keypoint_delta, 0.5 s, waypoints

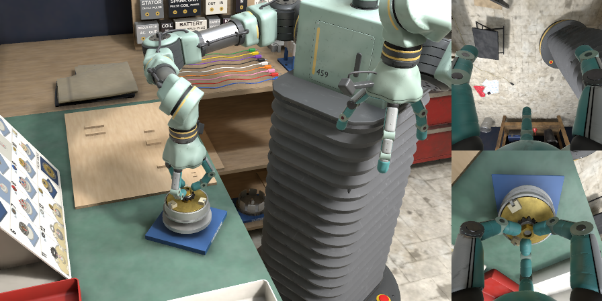R -76 710 929, 2 100 5, 67 3 -75, 20, tips 0 -18 133, 16 10 133, -16 8 133. L 287 468 769, 0 100 0, -73 0 68, 142, tips 0 82 147, 71 -41 147, -71 -41 147. Base. Camera 1601, 1 54 84, 100 -2 0

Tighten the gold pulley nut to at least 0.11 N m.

R509500502466500448503500545t500496500i504502500m497504499 L500500500500500500500500500
